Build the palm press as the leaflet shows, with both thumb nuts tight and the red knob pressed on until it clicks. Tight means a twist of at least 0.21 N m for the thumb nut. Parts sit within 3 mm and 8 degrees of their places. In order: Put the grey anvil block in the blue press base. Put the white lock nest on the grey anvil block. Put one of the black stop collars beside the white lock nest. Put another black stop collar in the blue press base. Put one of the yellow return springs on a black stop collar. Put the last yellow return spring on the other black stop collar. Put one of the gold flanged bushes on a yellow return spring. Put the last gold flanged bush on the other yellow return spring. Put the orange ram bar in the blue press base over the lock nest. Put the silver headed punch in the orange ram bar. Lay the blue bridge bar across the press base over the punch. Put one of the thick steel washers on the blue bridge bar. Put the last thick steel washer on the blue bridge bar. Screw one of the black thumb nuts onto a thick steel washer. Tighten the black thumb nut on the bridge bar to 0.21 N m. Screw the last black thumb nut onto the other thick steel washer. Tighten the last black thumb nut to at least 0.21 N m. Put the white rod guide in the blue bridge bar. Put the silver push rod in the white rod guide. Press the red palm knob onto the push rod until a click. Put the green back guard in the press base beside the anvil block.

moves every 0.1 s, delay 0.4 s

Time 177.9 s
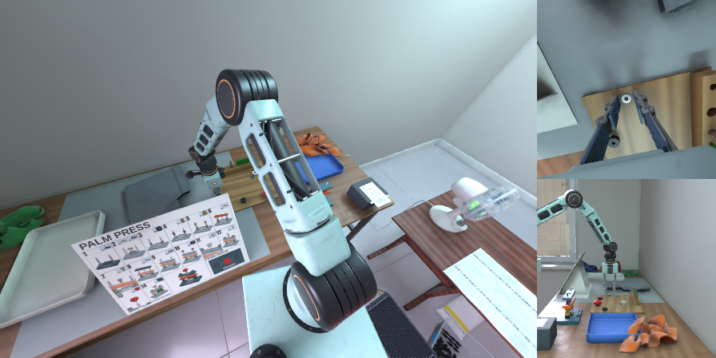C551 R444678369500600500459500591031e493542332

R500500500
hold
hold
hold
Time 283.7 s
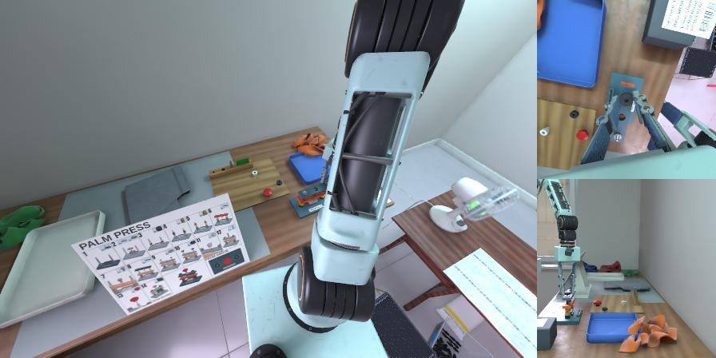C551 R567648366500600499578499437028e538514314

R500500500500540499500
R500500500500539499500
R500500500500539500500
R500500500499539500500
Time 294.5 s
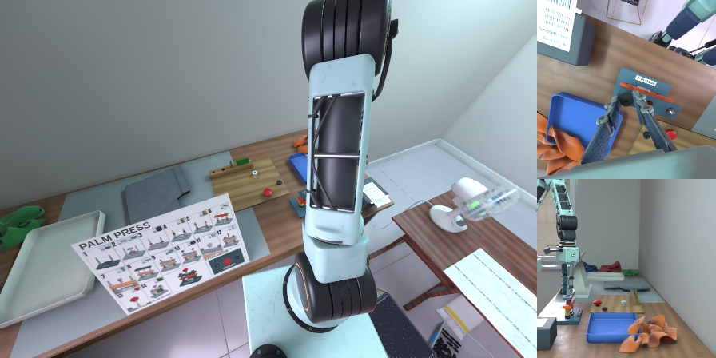C551 R563649366499600499442499418028e526517319

R500500500500540500500
R500500500500540499500
R500500500499539499500
R500500500499539499500
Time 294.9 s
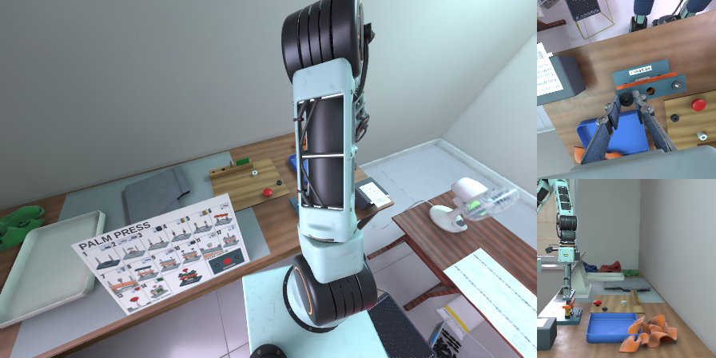C551 R563649367499600498407499464028e521520321

R500500500500539499500
R500500500500532499500
R500500500500516499500
hold
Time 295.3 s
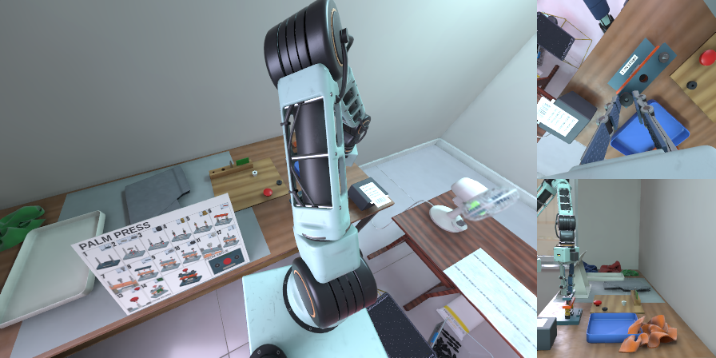C551 R563649368498600499403499524028e515522323

hold
R500500500500500500516
hold
hold
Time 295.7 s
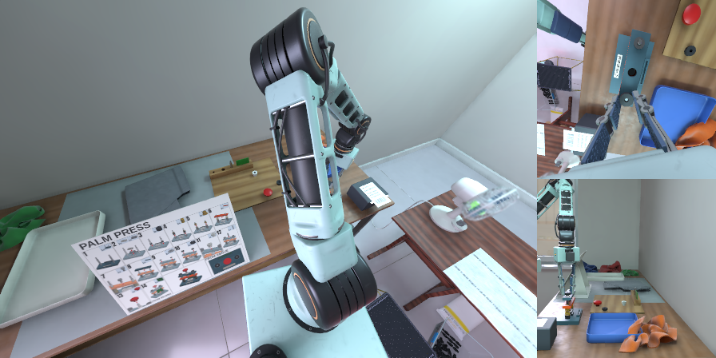C551 R563649369499600500422499562028e511525325

hold
hold
hold
hold
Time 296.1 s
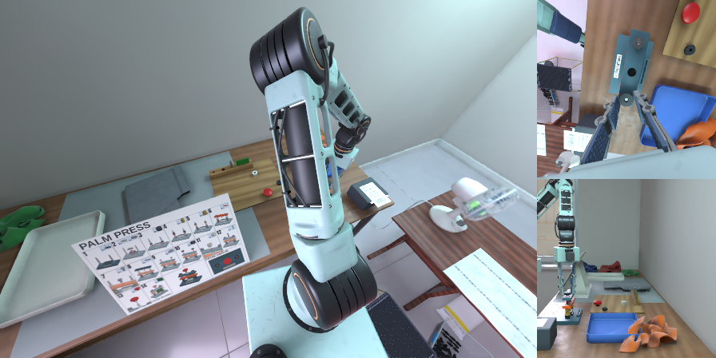C551 R564649369499600500422499563032e511525325

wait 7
R500500500500494500500
R500500500500482500500
R500500500500473500500
R500500500500470500500
R500500500500469501500
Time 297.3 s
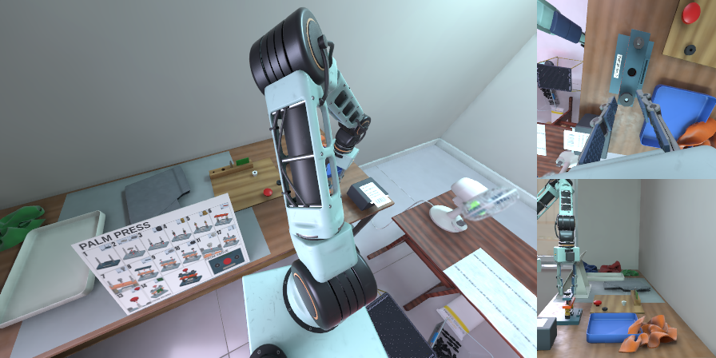C551 R563649369499600500422499562044e511525325

R500500500500469501500
R500500500500470500500
R500499500501470500500
R500500500500469500500
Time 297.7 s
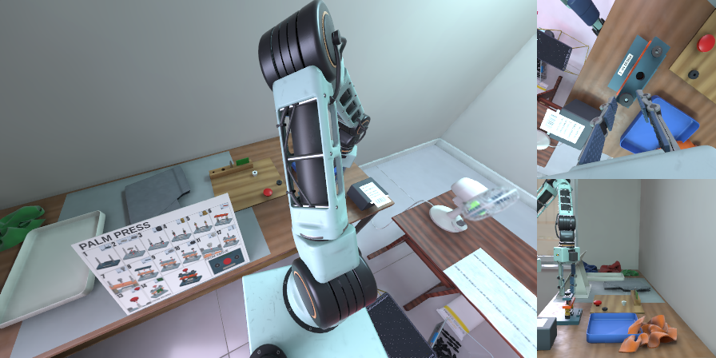C551 R563649369499600500405499532044e514523323

R501500500500469500500
R500500500500469501500
R500500500500470501500
R500500500500471500500
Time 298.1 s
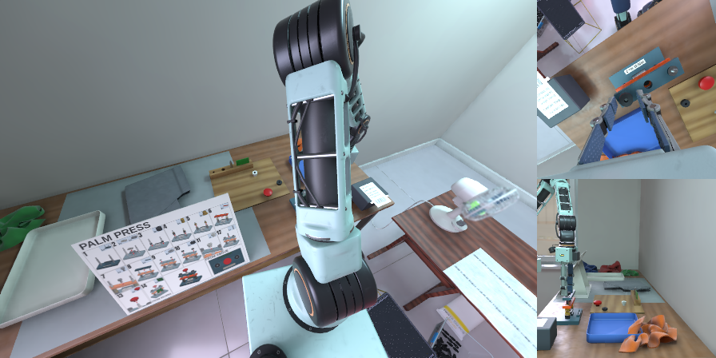C551 R563649367499600499402499481044e519520322

R499500500500470500500
R499500500500469501500
R500500500500470501500
R500499500501470500500
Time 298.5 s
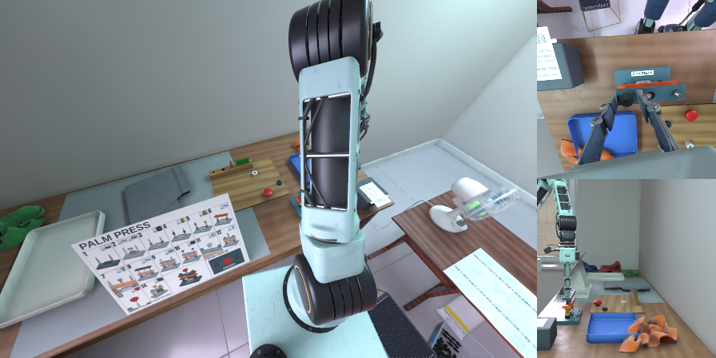C551 R563649366499600498421498438044e523519320

R500499500501470500500
R501500499500469500500
R501500500500470500500
R500500500500470501500
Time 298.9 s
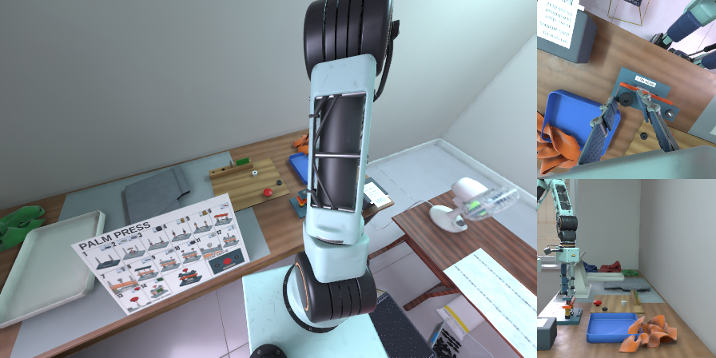C551 R564649365499600498457498410044e527517319

R499500500500470501500
R500500500500470500500
R500500500500470500500
R500500500500469500500
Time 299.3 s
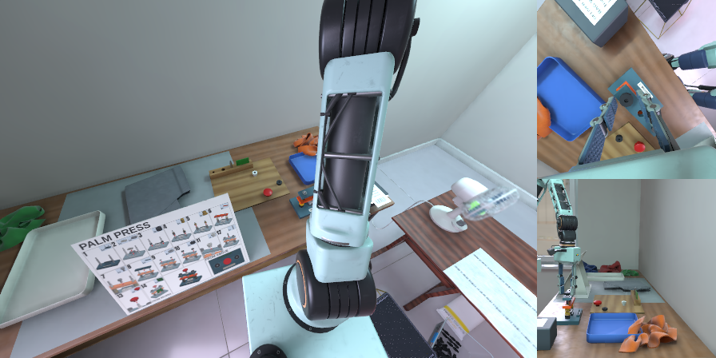C551 R565649365500600498503498400044e531516317

R500500500500470500500
R500500500500470500500
R500500500500476501500
R500500500500488501500
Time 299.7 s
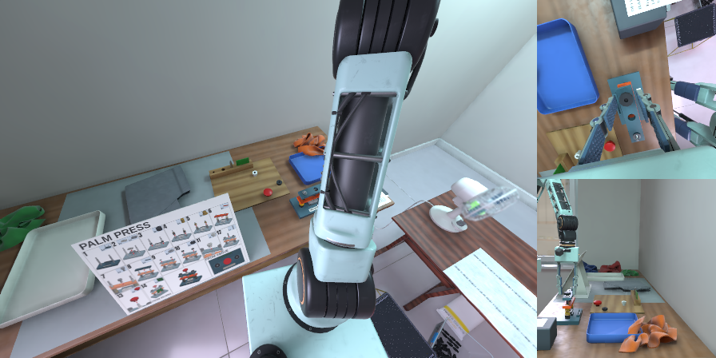C551 R566649365500600498547498412044e534515315

R500500500500497500500
hold
hold
hold
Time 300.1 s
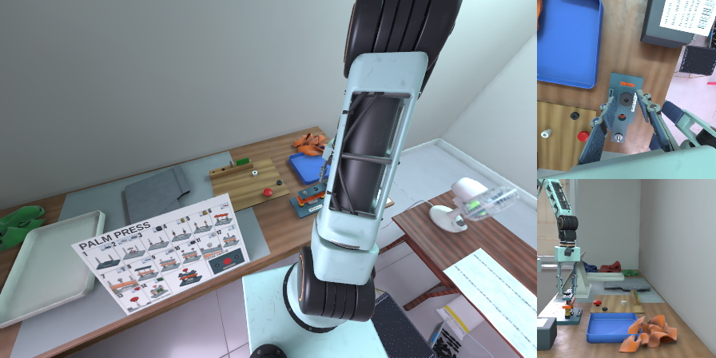C551 R567649365500600498577499436044e538514314

R500500501
hold
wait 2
R500500500500500500460
R500500500500500500460
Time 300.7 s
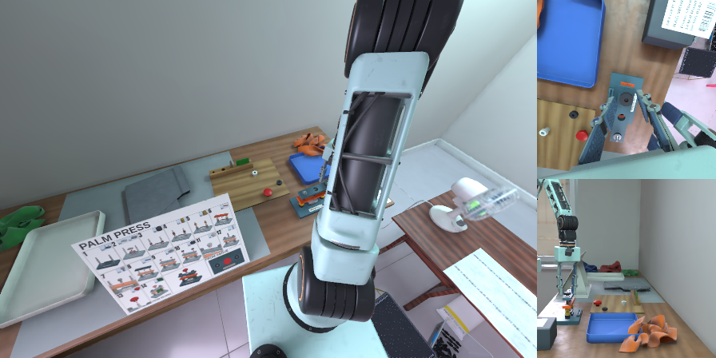C551 R567649366500600498578499437044e538514314

R500500500500500500460
R500500500500500500468
hold
hold
hold
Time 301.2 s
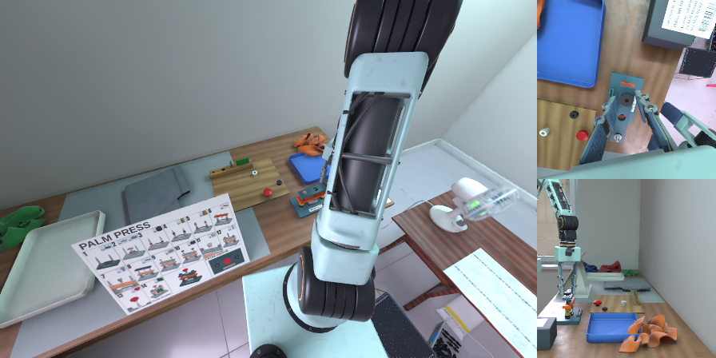C551 R567649366500600498578499437032e538514314

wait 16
R500500500500507500500
R500500500500523500500
R500500500500535500500
R500500500500539500500
R500500500500540499500
